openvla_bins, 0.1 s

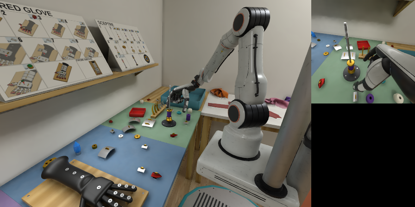R 137 28 1003, -28 96 -4, -82 -22 53, 70, tips 21 3 177, 21 127 178, 9 61 105, -14 57 94, -30 55 85. Base. Camera 1281, 0 -93 -37

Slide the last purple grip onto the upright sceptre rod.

146 130 133 132 127 124 101 128 131 128 128 125 128 128 128 128 128 128 128 128 128 128 128 128 128
